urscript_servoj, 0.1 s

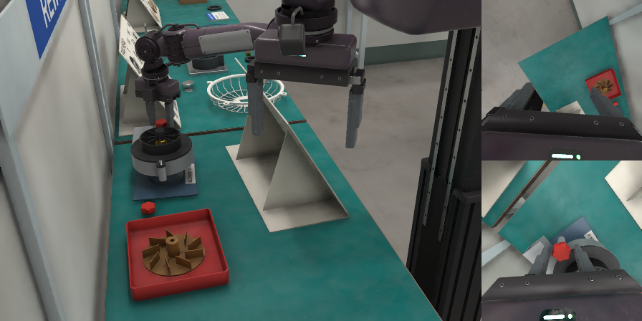R joints 16 12 34 64 -5 -83 -80, 464 -498 900, 0 0 -100, -75 66 0, 46. L joints 130 62 -124 136 -79 14 -145, 344 236 1208, 0 0 -100, 82 -57 0, 110. Torso joints 945. Base. Camera 562 795 1514, -20 -84 -50, -97 26 -4
servoj([0.2826, 0.2036, 0.5886, 1.1128, -0.0814, -1.4569, -1.3888]) # right
rq_move(149) # right
servoj([2.2736, 1.0839, -2.1581, 2.3760, -1.3807, 0.2468, -2.5300]) # left
rq_move(0) # left
set_torso([0.945])
set_base([0.000, 0.000, 0.0000])

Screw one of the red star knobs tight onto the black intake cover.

servoj([0.2770, 0.2404, 0.5948, 1.0918, -0.3143, -1.4487, -1.6185]) # right
